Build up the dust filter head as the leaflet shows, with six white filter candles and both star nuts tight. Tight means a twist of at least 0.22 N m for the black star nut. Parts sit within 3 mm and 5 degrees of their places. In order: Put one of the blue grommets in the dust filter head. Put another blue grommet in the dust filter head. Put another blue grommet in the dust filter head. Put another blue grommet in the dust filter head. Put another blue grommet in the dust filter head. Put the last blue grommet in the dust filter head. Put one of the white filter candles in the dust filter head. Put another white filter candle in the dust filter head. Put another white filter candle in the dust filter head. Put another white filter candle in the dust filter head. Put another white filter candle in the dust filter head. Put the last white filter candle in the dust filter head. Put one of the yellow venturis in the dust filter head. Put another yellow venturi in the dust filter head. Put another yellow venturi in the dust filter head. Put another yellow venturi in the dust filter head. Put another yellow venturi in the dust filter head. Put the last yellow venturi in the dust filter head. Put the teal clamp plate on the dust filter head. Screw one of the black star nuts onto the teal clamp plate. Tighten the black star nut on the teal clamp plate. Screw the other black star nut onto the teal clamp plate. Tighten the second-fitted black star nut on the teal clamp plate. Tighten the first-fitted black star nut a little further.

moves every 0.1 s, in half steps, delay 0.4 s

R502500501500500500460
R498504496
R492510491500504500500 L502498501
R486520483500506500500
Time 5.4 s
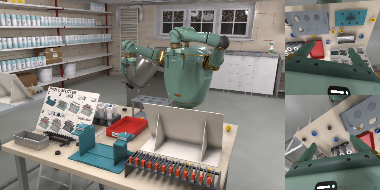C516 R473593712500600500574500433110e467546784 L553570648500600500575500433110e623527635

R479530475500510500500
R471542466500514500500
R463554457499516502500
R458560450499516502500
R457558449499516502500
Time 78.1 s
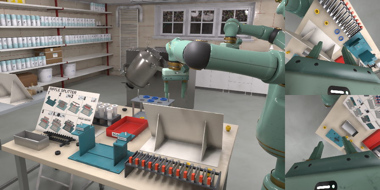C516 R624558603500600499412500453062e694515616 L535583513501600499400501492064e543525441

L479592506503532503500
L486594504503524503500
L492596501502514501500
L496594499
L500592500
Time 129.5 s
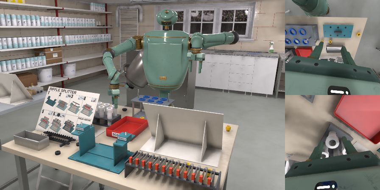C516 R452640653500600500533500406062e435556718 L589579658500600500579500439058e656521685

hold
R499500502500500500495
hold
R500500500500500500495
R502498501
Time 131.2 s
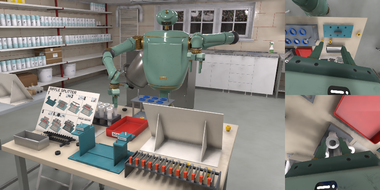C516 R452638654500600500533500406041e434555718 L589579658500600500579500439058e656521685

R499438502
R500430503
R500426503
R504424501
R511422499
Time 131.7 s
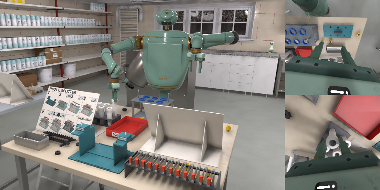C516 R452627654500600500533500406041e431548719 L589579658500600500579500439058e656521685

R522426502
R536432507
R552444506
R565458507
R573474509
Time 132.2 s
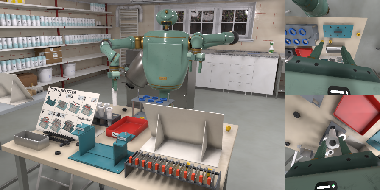C516 R452609654500600500533500406041e429537721 L589579658500600500579500439058e656521685

R575484510
R578490510
R580494509
R580498509
R580502509
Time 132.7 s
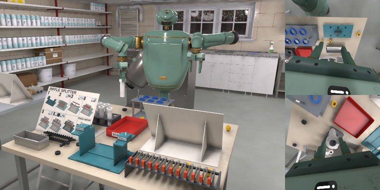C516 R468593655500600500533500406041e432530718 L589579658500600500579500439058e656521685

R579502511
R578500512
R576500511
R578500510
R579498511e546510473
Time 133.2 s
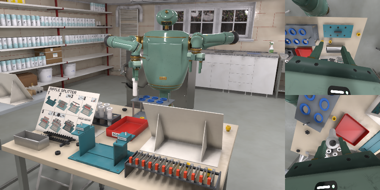C516 R490592658500600500533500406041e440530710 L589579658500600500579500439058e656521685

R578498510
R573502509 L500498500
R570506509
R558518509498500499500
R543526507
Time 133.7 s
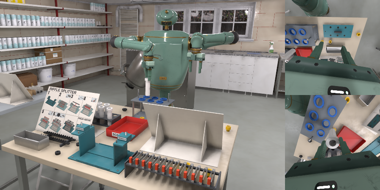C516 R512592661500600500533500406041e452531702 L589579658500600500579500439058e656522685

R526530503
R513530500
R504522501
R502512501
R502504501
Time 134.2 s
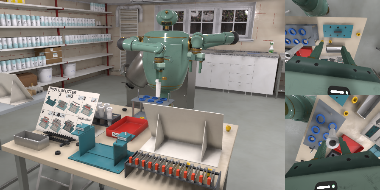C516 R529596663500600500533500406041e465535697 L589578658500600500579500439058e656522685

hold
hold
R499500502
hold
hold
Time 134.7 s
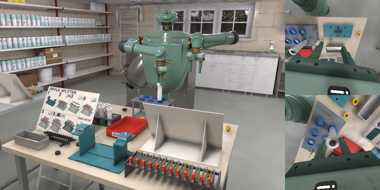C516 R531601663500600500533500406041e467538696 L589578658500600500579500439058e656522685

R500498500
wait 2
R502502501
R503504503
R502508504
R500510503
R500510503
R500510503
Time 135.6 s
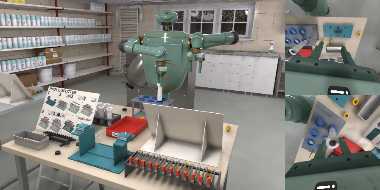C516 R531602663500600500533500406041e467538696 L589578658500600500579500439058e656522685

R500512503
R499510502
R500510500
R500510500
R500510503
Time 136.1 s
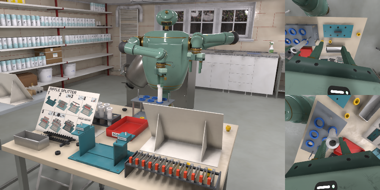C516 R531605663500600500533500406041e467540696 L589578658500600500579500439058e656522685

R500510503
R500510500
R500512500
R500512500
R500510500
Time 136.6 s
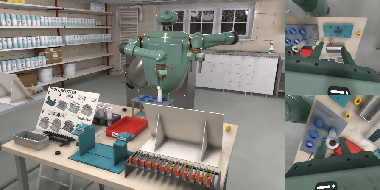C516 R531608664500600500533500406041e467542696 L589578658500600500579500439058e656522685

R500508500
R502508501
R502510501
R500510500
R500510500
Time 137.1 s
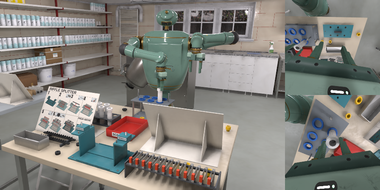C516 R531611663500600500533500406041e468544696 L589578658500600500579500439058e656522685

R500510500
R500510503
R500510503
R499510502
R500510500e502514504
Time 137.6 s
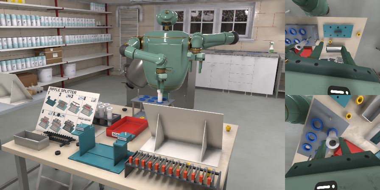C516 R532614663500600500533500406041e468545696 L589578658500600500579500439058e656522685

R500512500
R499512502
R499512502
R500510500
R502510501
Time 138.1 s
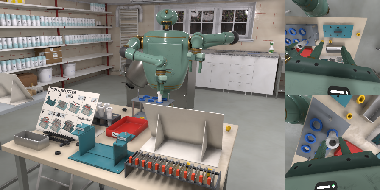C516 R532617663500600500533500406041e468548697 L589578658500600500579500439058e656521685

R502508501
R500510500
R499510502
R499510502
R499510502
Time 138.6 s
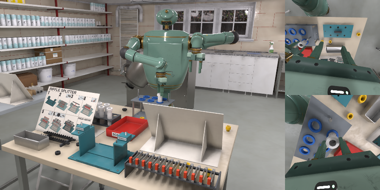C516 R532621663500600500533500406041e469550697 L589578658500600500579500439058e656521685

R500508500
R500508500
R502510501
R502512501
R499512502
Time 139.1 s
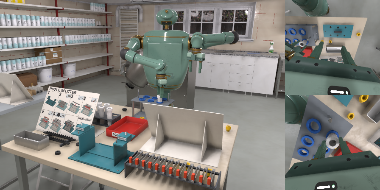C516 R531624663500600500533500406041e469552697 L589578658500600500579500439058e656521685

R499510502
R499510502
R500510500
R500510500
R500510500
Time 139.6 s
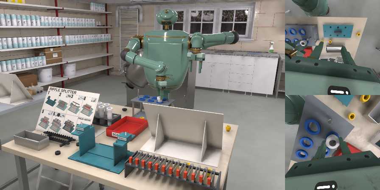C516 R531627663500600500533500406041e470554697 L589578658500600500579500439058e656521685

R500510500
R500512500
R500512503
R500510503
R500512503
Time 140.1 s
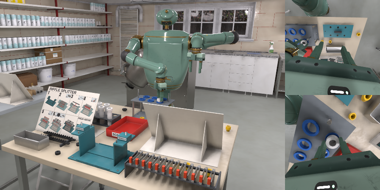C516 R531630663500600500533500406041e471556698 L589578658500600500579500439058e656521685

R500500500
hold
hold
R502500501
hold
hold
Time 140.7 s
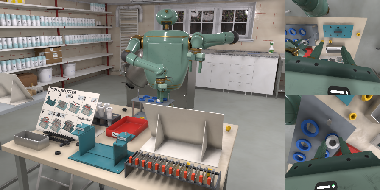C516 R531631663500600500533500406041e471556698 L589578658500600500579500439058e656521685

R500500503500500500514
R500500503500500500513
hold
hold
hold
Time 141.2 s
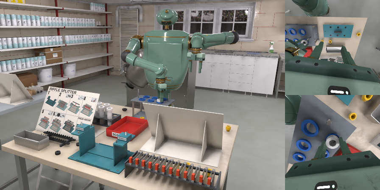C516 R531631663500600500533500406041e471556698 L589578658500600500579500439058e656521685

hold
R500488500
R500476500
R499460502
R497446500
R488432498
R474424497
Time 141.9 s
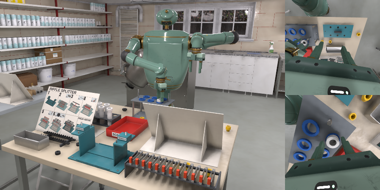C516 R532629663500600500533500406054e471556698 L589578658500600500579500439058e656521685

R449442489
R427468481502500501506
R414488478
R413498477
R414502478
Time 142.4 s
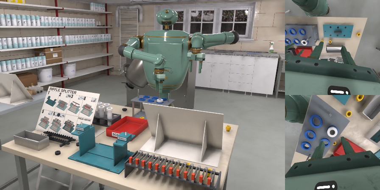C516 R527613662501600499533499406054e466545697 L589578658500600500579500439058e656521685

R413502480
R411500479e457502527
R414500478
R414500478
R414496476
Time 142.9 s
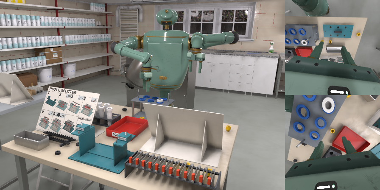C516 R504611656500600500533500406060e452541702 L589578658500600500579500439058e656521685

R415496474
R415500477
R416500480
R416500480
R416504480
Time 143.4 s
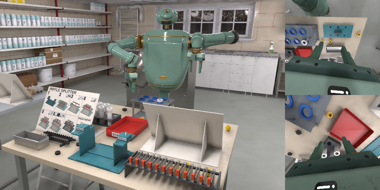C516 R480610649500600500533500406060e442540709 L589578658500600500579500439058e656521685

R418512479
R430528478
R441546480
R460558485
R481560492
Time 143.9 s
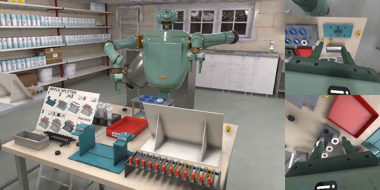C516 R456611643500600500533500406060e438540712 L589578658500600500579500439058e656521685

R494554498
R500546503
R503532503
R500520500
R500510500
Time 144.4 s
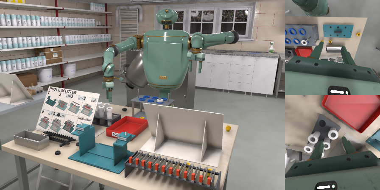C516 R444625639500600501533500406060e444548709 L589578658500600500579500439058e656521685

hold
hold
R502510501e494512501
R501522498
R500528497
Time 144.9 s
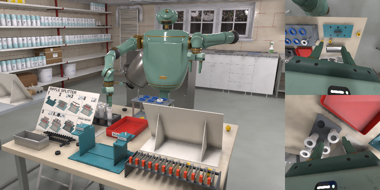C516 R444632640500600500533500405060e446553708 L589578658500600500579500439058e656521685

R503524497
R503522500
R501514498
R500508500
hold
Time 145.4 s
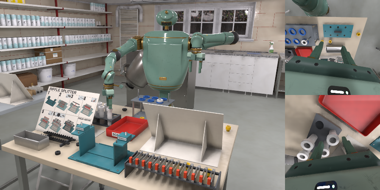C516 R444637639500600500533500406060e448556707 L589578658500600500579500439058e656522685

hold
R502498501498500499495
hold
R499500502500500500495
hold
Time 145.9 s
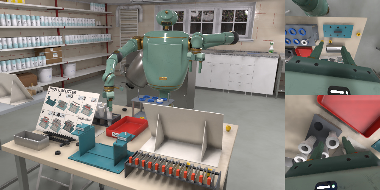C516 R445640639500600500533500406060e451559706 L589578658500600500579500439058e656522685

R500500500500500500495
R500498500
R500498503500500500495
hold
R500498500500500500495
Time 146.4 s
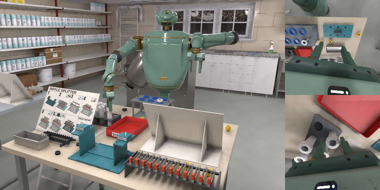C516 R445640639500600500533500406045e450559707 L589578658500600500579500439058e656522685

hold
R500498500500500500495
hold
R499500502500500500504
hold
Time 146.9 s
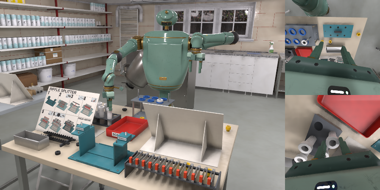C516 R445639639500600500533500406041e450559707 L589578658500600500579500439058e656522685

R502500501
R502498501
R500492500
R500486500
R500478500
R500470500
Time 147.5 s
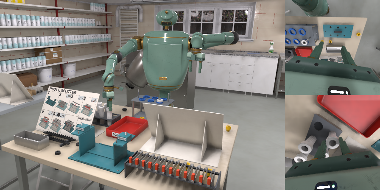C516 R444640639500600500533500406041e450559706 L589578658500600500579500439058e656522685

R501458498
R500450500
R499442502
R500436503
R500426503
